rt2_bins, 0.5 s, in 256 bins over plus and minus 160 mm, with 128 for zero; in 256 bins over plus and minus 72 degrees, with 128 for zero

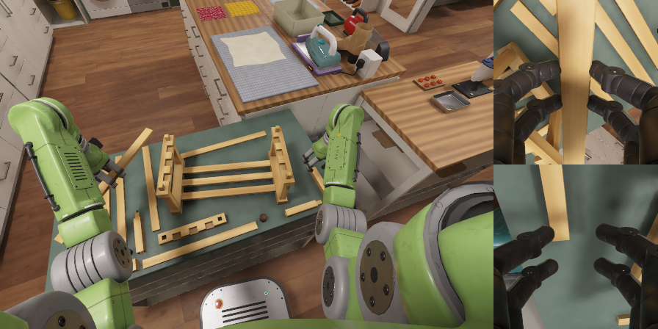R 507 -361 90, 5 7 -100, -10 99 6, 36, tips 18 -26 146, 18 26 147, -18 26 147, -18 -26 146. L 501 329 225, 5 0 -100, 56 83 3, 21, tips 19 18 146, 18 -19 146, -18 -19 146, -18 18 145. Base. Camera 103 -13 795, 54 -10 -84, -19 -98 0

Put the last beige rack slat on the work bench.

0 128 128 128 128 128 128 182 128 128 128 128 128 128 128 128 128 128 128 128 117 204 78 124 131 156 243 128 128 128 128 128 128 128 128 128 128 128 128 128 128 128
